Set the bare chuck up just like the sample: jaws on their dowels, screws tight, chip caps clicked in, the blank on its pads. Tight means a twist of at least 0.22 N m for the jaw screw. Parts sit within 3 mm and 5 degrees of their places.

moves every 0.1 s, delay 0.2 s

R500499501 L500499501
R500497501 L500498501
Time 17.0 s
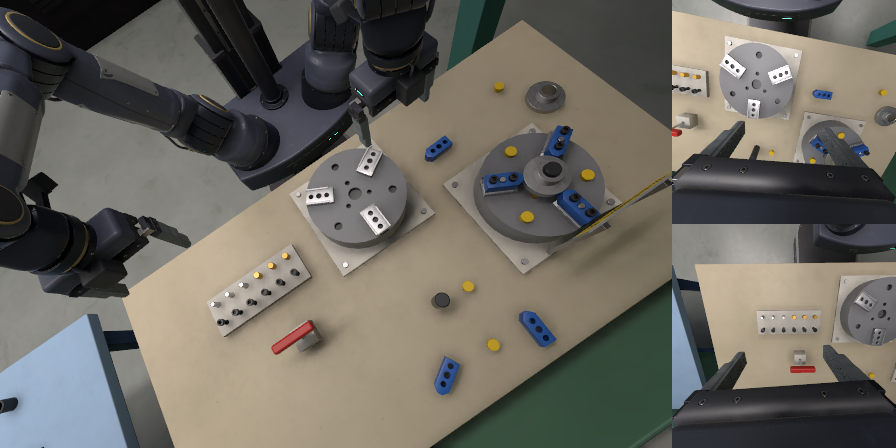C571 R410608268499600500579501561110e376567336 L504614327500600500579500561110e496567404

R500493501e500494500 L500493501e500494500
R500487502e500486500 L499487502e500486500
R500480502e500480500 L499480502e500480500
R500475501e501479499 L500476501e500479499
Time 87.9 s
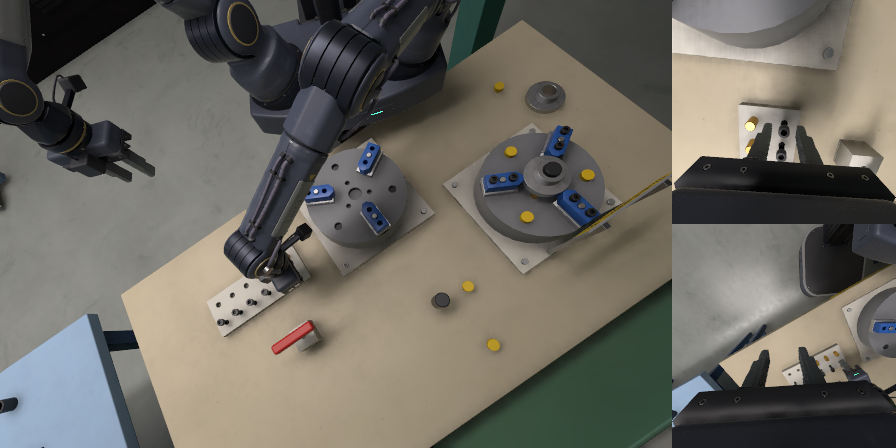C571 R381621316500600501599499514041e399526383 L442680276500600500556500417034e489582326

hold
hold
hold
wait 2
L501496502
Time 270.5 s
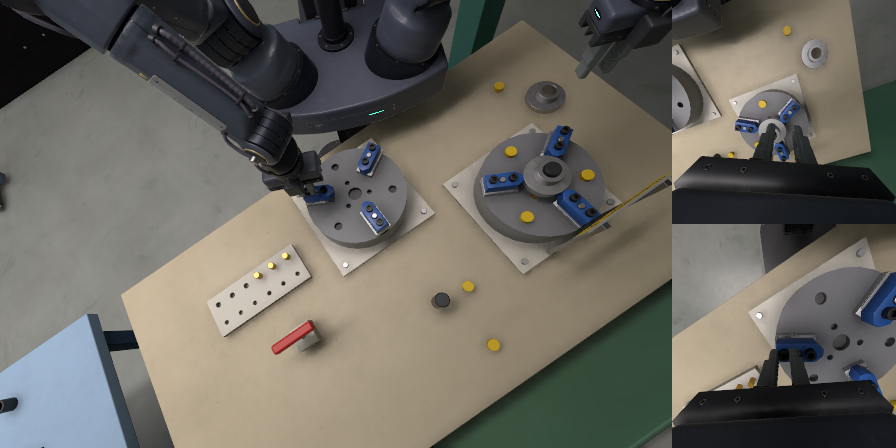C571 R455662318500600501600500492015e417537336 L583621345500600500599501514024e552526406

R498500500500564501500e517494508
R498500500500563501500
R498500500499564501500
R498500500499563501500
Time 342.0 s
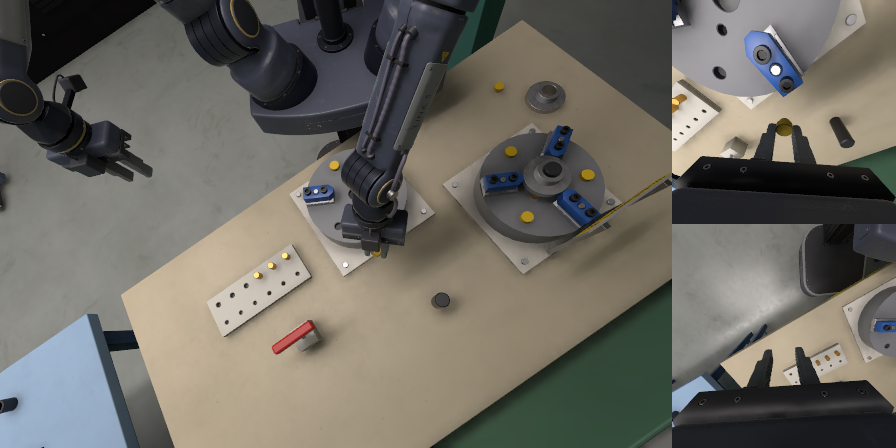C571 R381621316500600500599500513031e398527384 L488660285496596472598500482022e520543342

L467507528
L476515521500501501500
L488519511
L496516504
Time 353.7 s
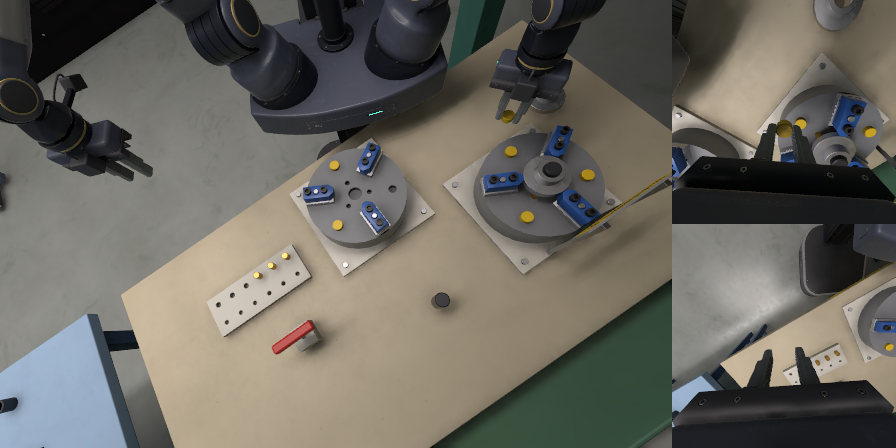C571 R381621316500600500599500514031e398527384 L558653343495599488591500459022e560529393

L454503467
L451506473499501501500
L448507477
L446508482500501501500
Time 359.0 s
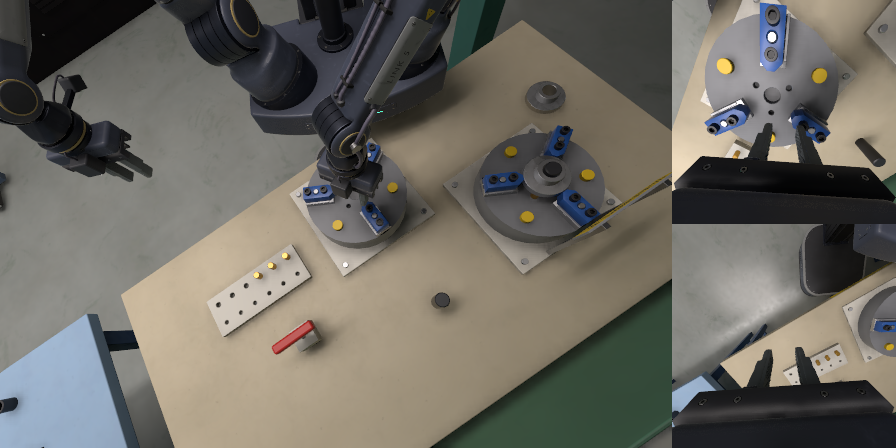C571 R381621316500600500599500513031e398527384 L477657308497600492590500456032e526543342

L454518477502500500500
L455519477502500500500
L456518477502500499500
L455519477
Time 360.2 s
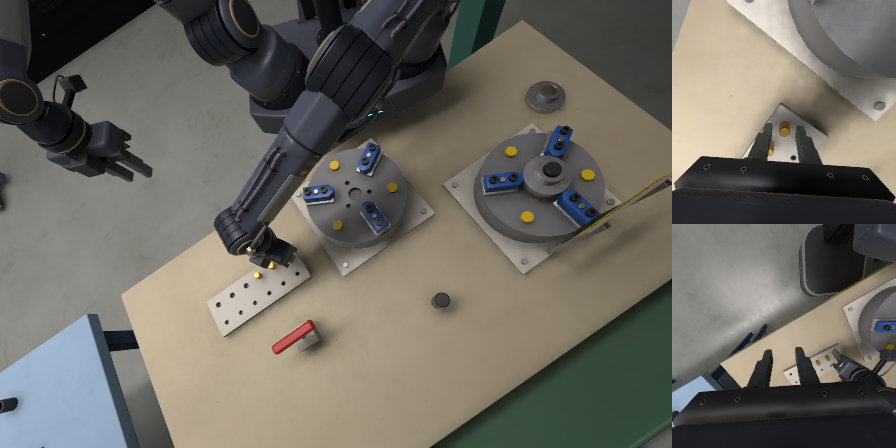C571 R381621316500600500599500513031e398526384 L435683286500600500590500456032e491583324

hold
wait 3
L502499502
hold
hold
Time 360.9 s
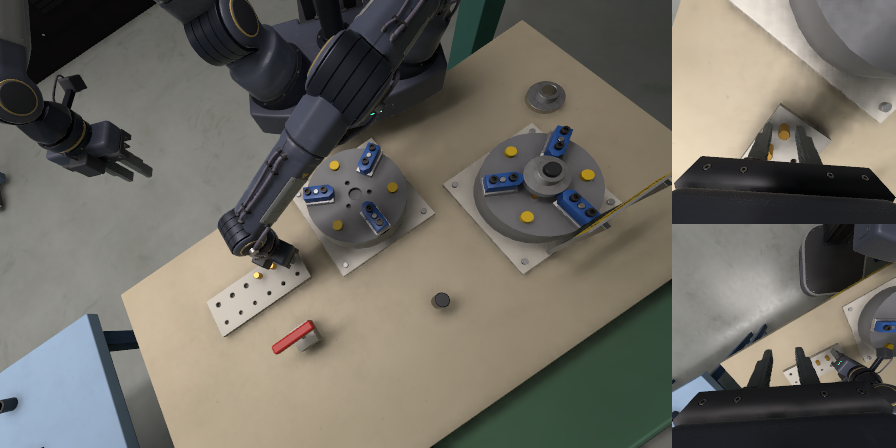C571 R381621316500600500599500513031e398526384 L435685286500600500590500456032e491585324

hold
L500498501500500500467
hold
L501499501
hold
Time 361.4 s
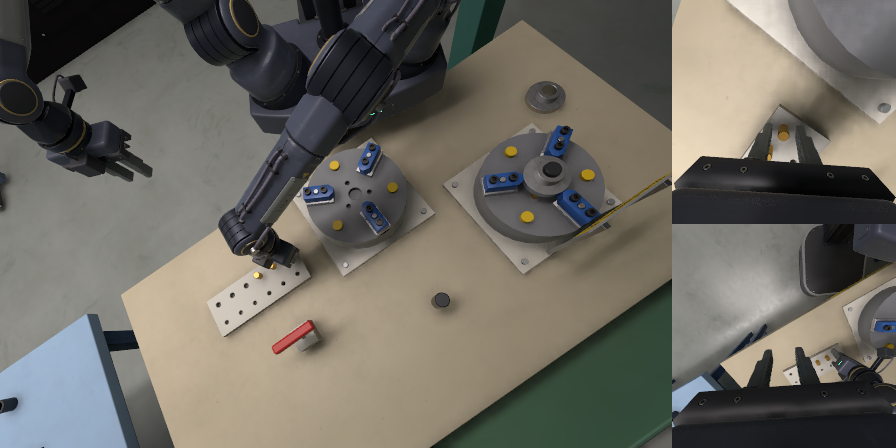C571 R381621316500600500599500514031e398526384 L436684286500600500590500456032e491584324

hold
hold
L501497501
L501488501
L503477502
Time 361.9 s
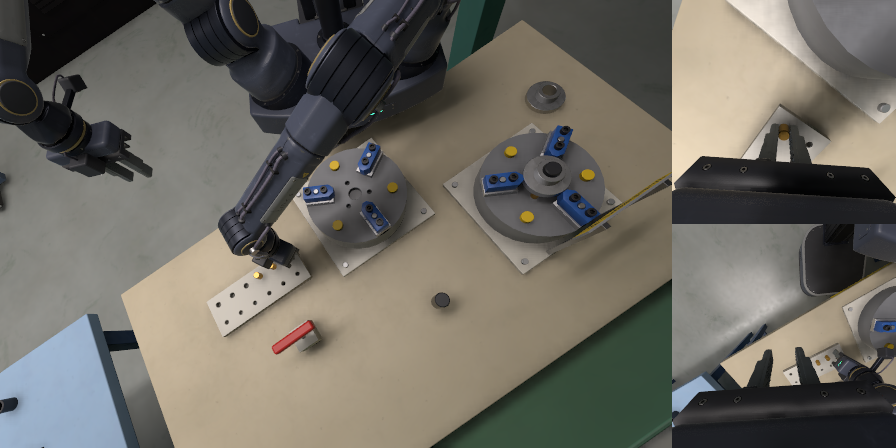C571 R381621316500600500599500513031e398526384 L436684286500600500590500456015e491584324

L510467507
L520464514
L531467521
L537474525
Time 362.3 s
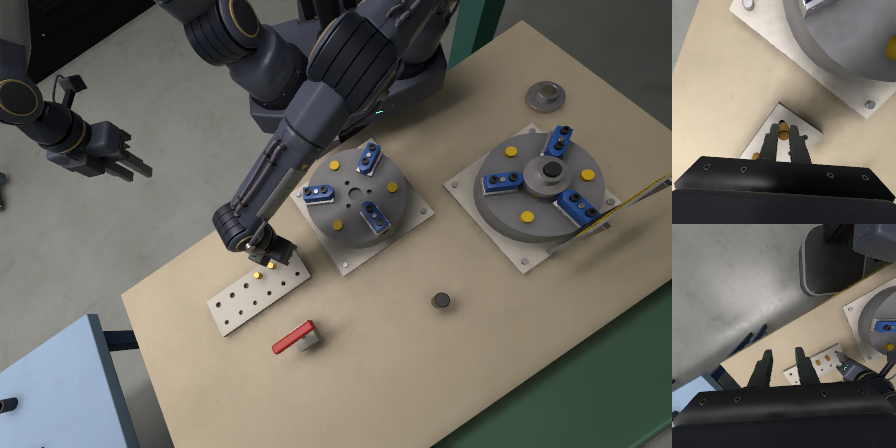C571 R381621316500600500599500514031e398526384 L438675288500600499590500456014e496573326

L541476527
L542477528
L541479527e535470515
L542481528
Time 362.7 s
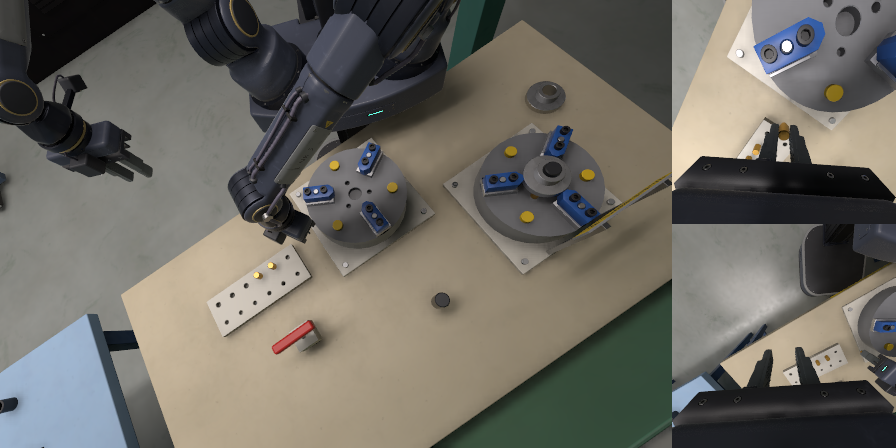C571 R381621316500600500599500514031e398526384 L454664297500600499590500456014e509556331

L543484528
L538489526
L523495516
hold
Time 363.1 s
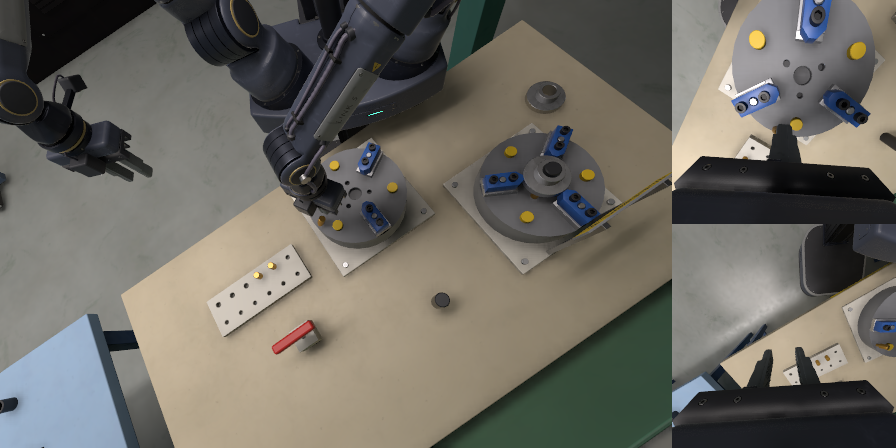C571 R381621316500600500599500514031e398527384 L471656309500600499590500456000e523545339

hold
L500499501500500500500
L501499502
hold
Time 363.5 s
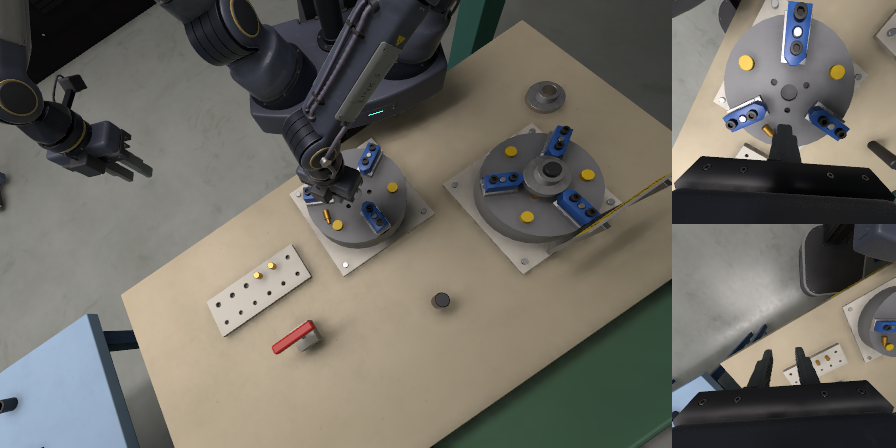C571 R381621316500600500599500513031e398527384 L474656311500600500590500456000e525544340

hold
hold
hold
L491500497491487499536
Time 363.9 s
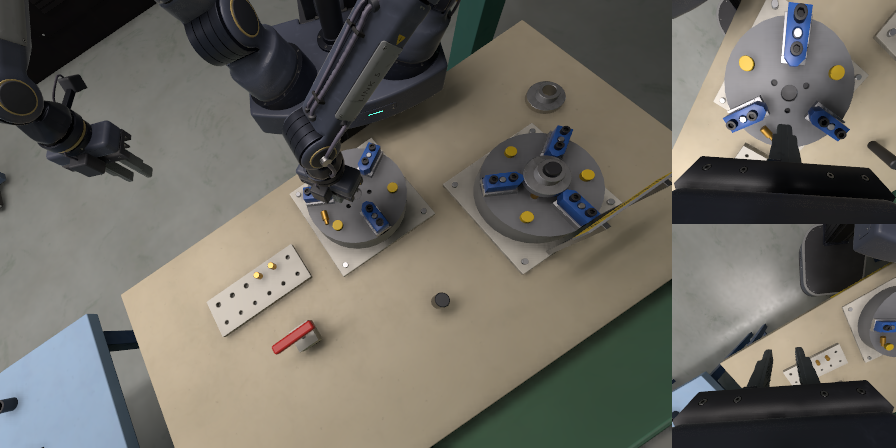C571 R381621316500600500599500514031e398527384 L474656311500600500590500456000e525544340

L482502493481473498500
L476505492475465499500
L478510493474464502500
L483512494476468504500
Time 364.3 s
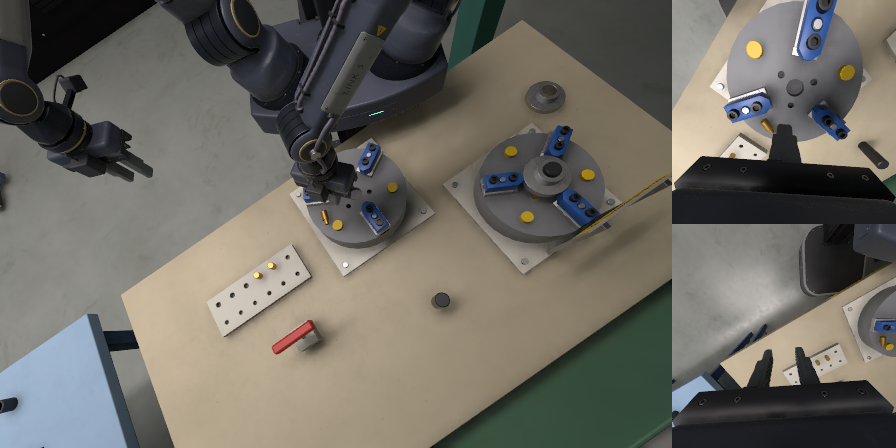C571 R381621316500600500599500513031e398527384 L469657309504599483598493479007e508540348

L490512496480476505500
L495508498486485504500
L499503500
hold
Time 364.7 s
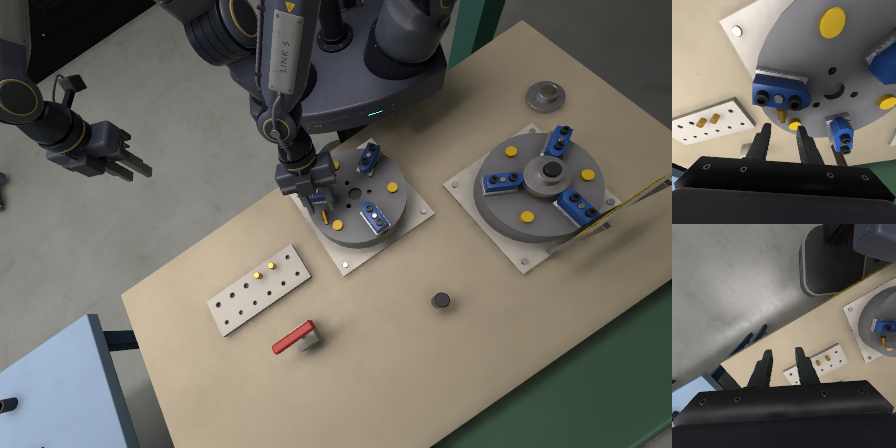C571 R381621316500600500599500513031e398527384 L463662306511590457598498522036e482543363

hold
L501506501500499500500
L501512502500498500500
L502516502
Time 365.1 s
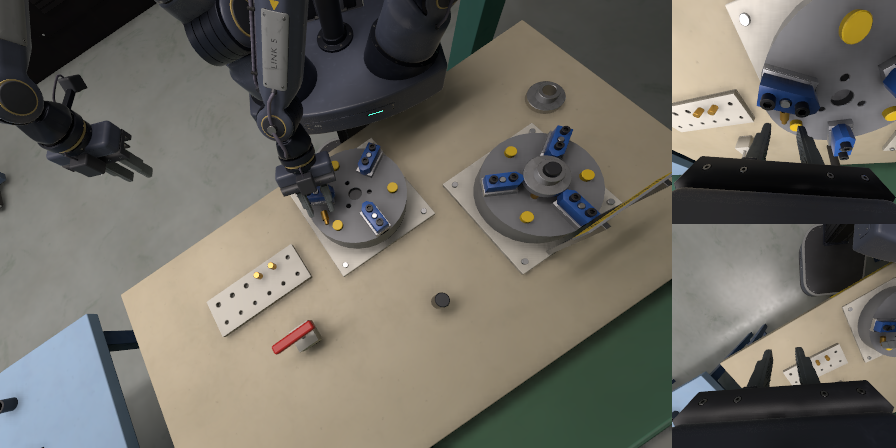C571 R381621316500600500599500514031e398527384 L463662306511589455597500525036e480544364

L501515501
L501511501
L500507501
hold
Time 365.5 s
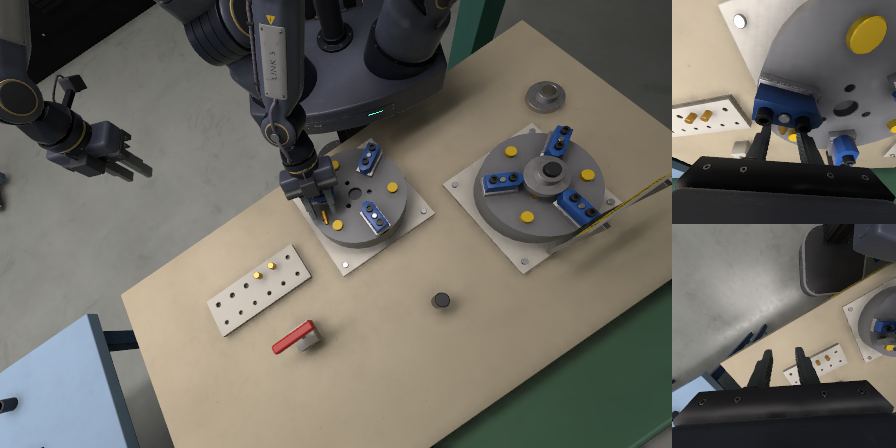C571 R381621316500600500599500513031e398527384 L463669306512589455596500526036e475548364

L501501501
hold
hold
L501499501500500500464
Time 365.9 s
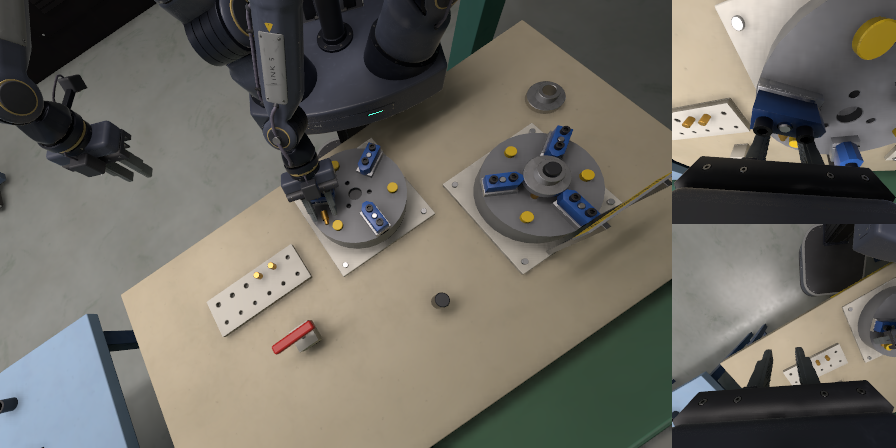C571 R381621316500600500599500514031e398527384 L463670306512589455597500526036e474549364

hold
hold
hold
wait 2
L501498501
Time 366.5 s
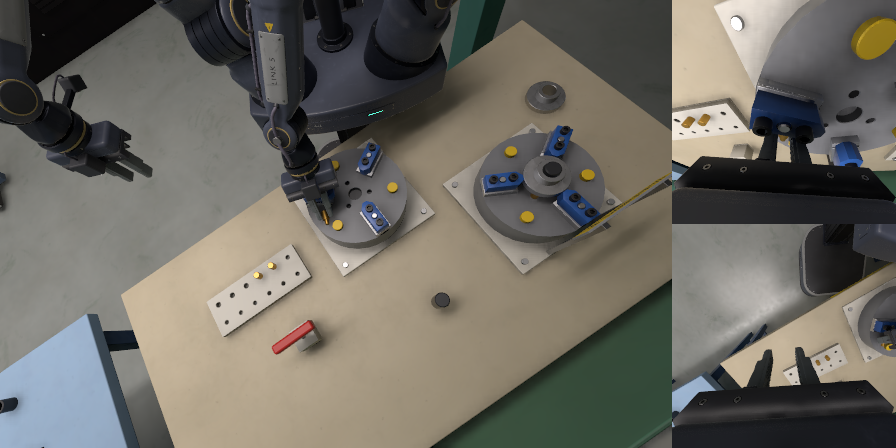C571 R381621316500600500599500514031e398527384 L463670306512589455597500526015e474549364

L501490501
L501480501
L500471501
L501467501501498503500
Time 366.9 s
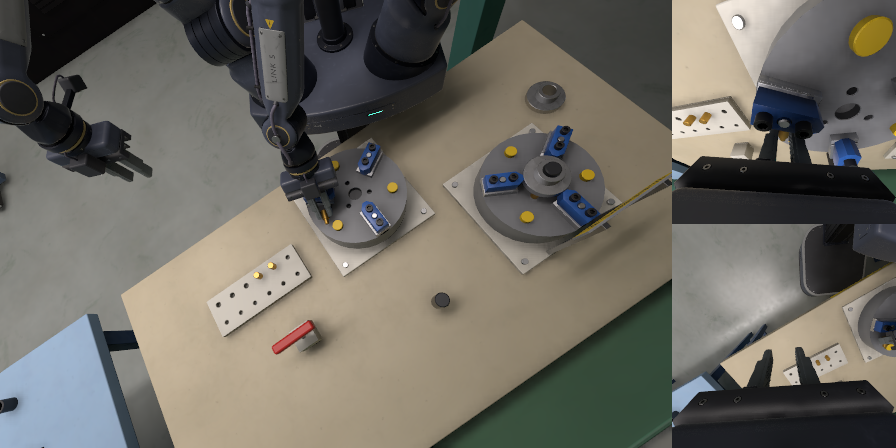C571 R381621316500600500599500514031e398527384 L463667306512589455597500526015e477546364

L504467501503492513500
L509470501505486524500
L517481501508481532500
L524492503511479535500
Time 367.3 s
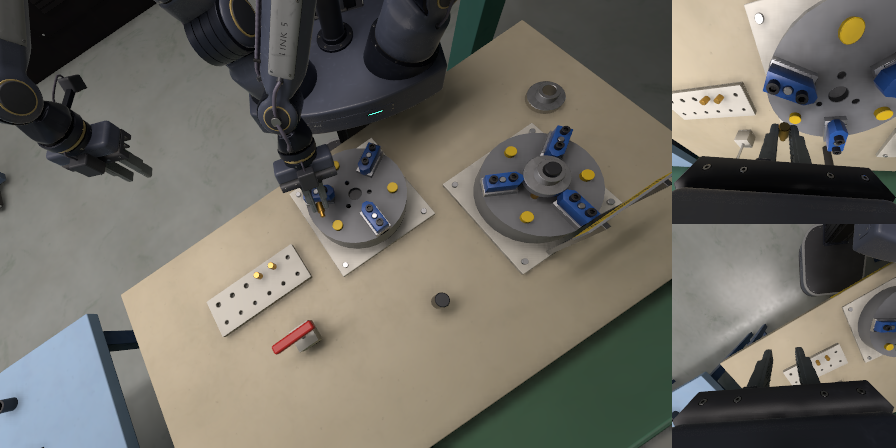C571 R381621316500600500599500514031e398527384 L464655306504591458594511533015e488538364

L524499506512481532500
L521500508512484528500
L517500509511486524500
L516500509512486522500e572519483
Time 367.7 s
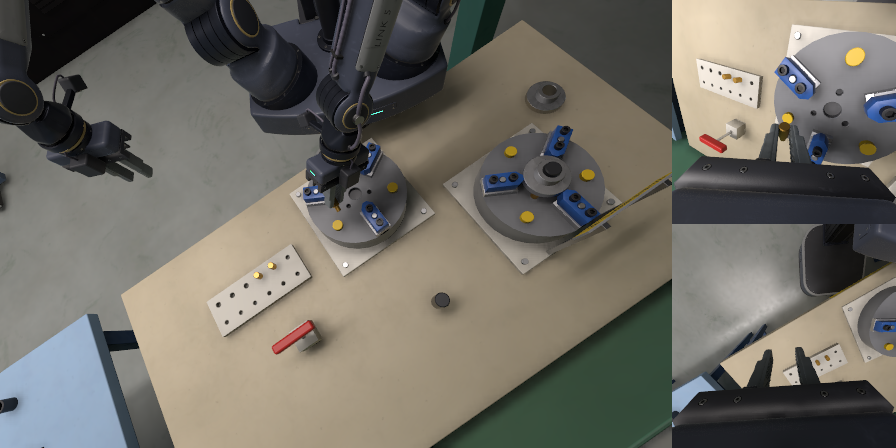C571 R381621316500600500599500514031e398527383 L473652308469590470565543563015e524534354

L514501510513488521500e570525487
L514500511513488521500
L515501513515488521500
L515500514517488522500e574545502
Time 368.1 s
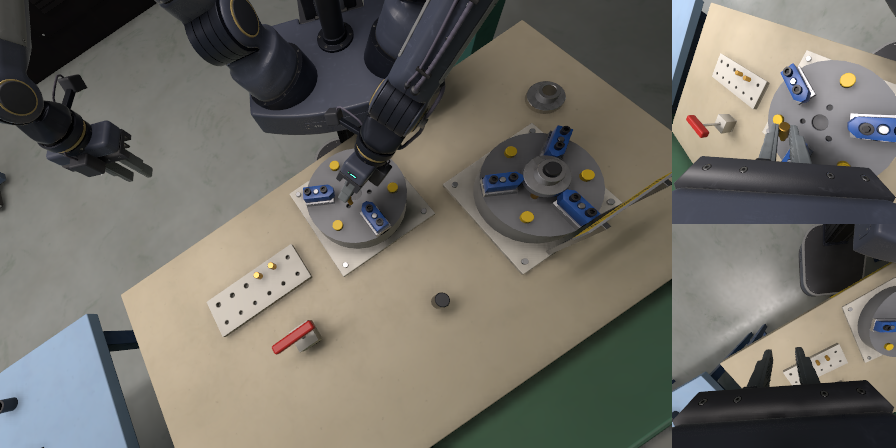C571 R381621316500600500599500514031e398527384 L479652312447582478537545581014e553543349

L515501514518489523500e568549508
L515504515522488525500
L515509516527487528500
L512517513525489525500
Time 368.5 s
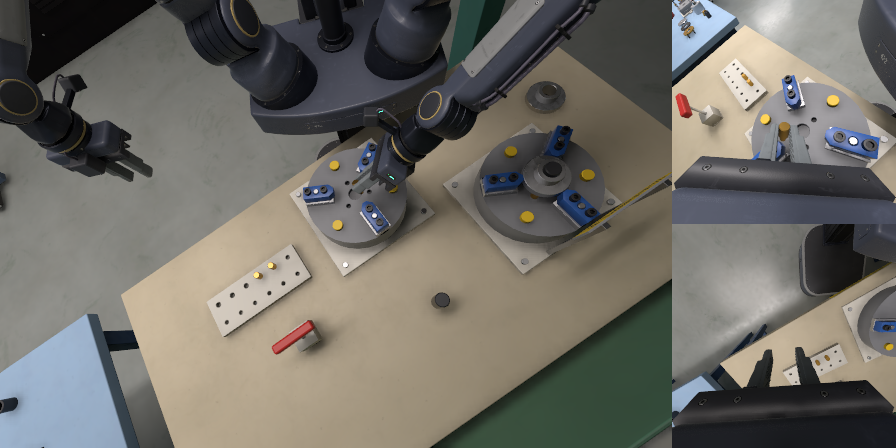C571 R381621316500600500599500514031e398527384 L486653317426566488509528595014e582563351

L506526507518493518500
L501527503511497510500
L500521502
L500513501
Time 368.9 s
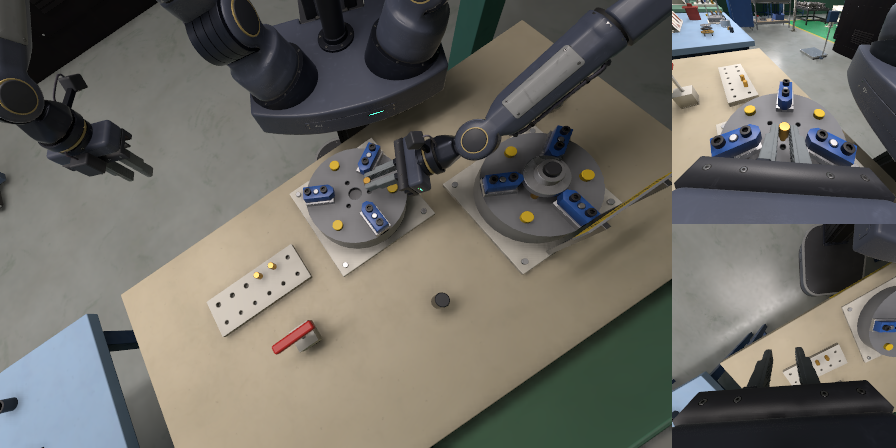C571 R381621316500600500599500513031e398527384 L489662321411546494494501600014e596589354

hold
hold
hold
hold
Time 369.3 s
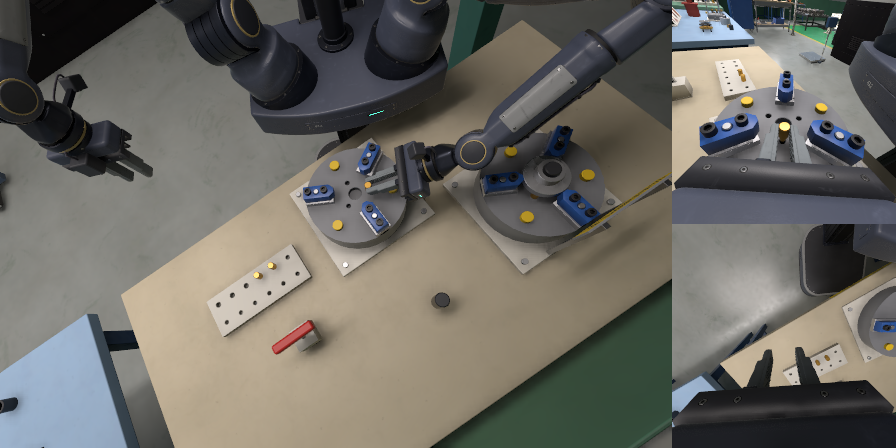C571 R381621316500600500599500514031e398527384 L489665321411546495494500600014e596592353

hold
hold
L499499501
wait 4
L501500500
L501502500
L501503501
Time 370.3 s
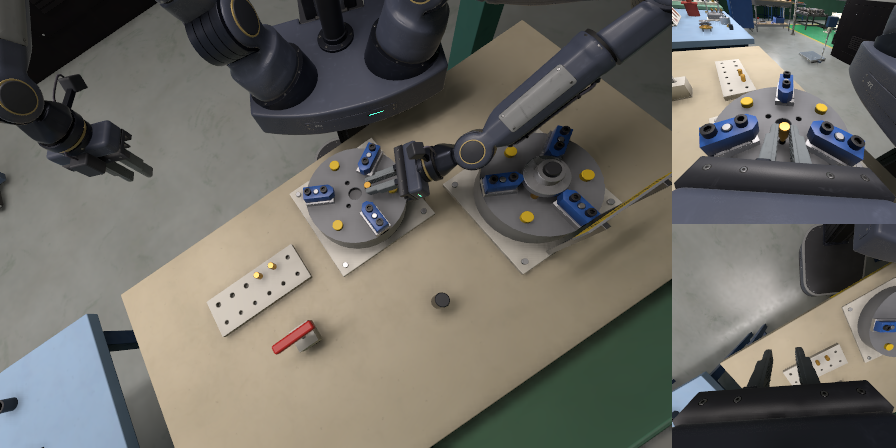C571 R381621316500600500599500514031e398527384 L488665321411546495494500600014e596592353

L500504501
L500505501
L500505501
L500505501
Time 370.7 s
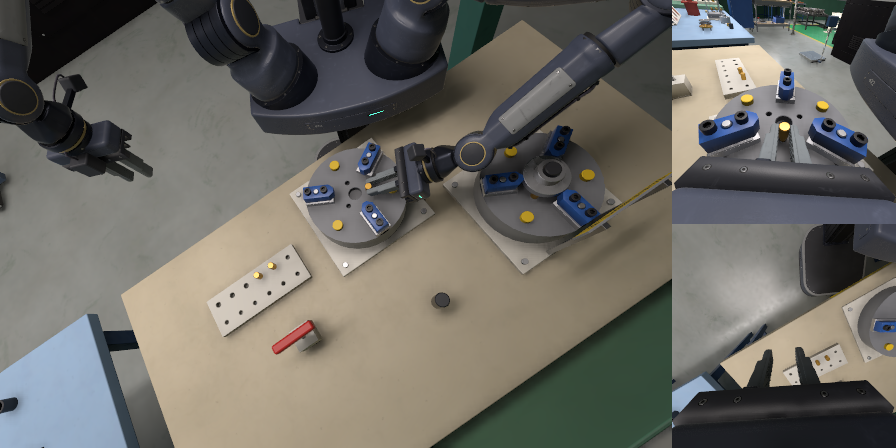C571 R381621316500600500599500514031e398527384 L489667320411546495494500600014e596593352

L500505501
L500505501
L500505501
hold
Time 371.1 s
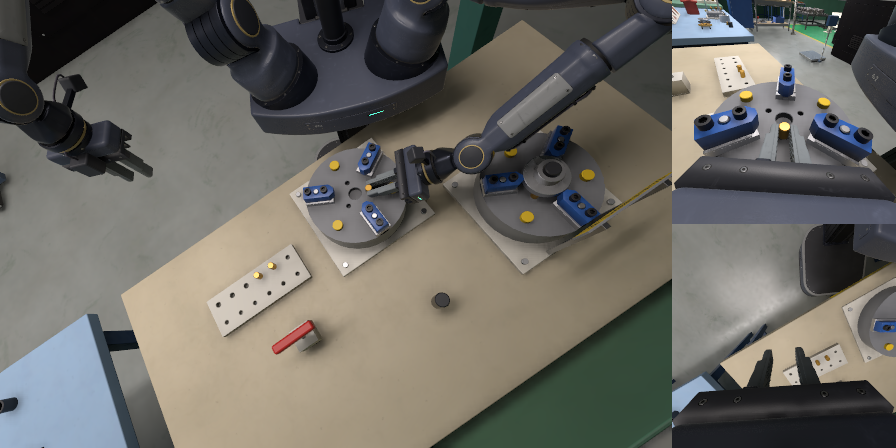C571 R381621316500600500599500514031e398527384 L489670321411546495494500600014e596595352

L500499501
hold
hold
hold
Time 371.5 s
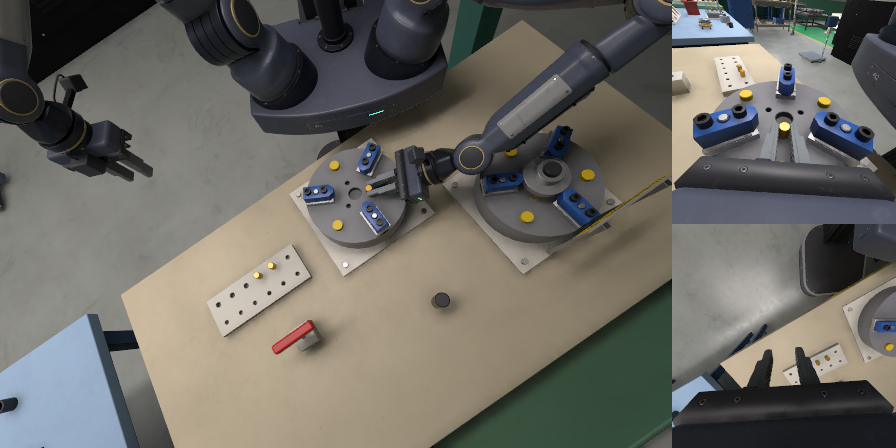C571 R381621316500600500599500513031e398527384 L489669321411546495494500600014e596595352

hold
hold
L500500501500500500510
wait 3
L500499500
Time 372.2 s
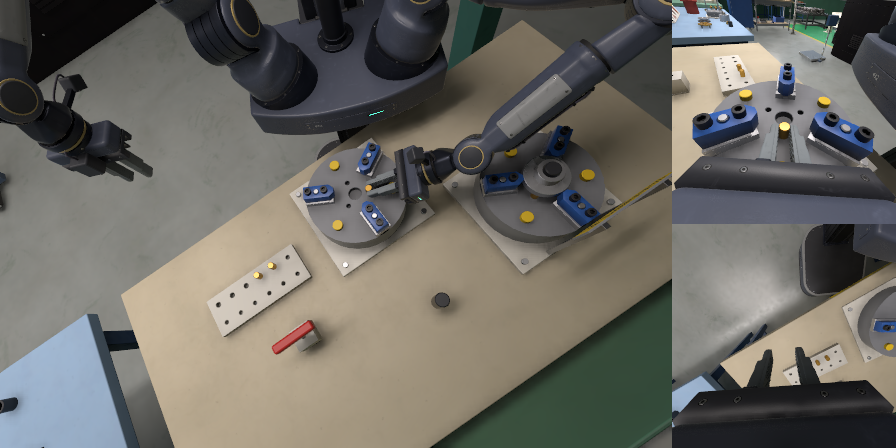C571 R381621316500600500599500513031e398527384 L489670321411546495494500600021e596595352

L500490501
L500479501
L500470501499500499500
L498465500497501497509
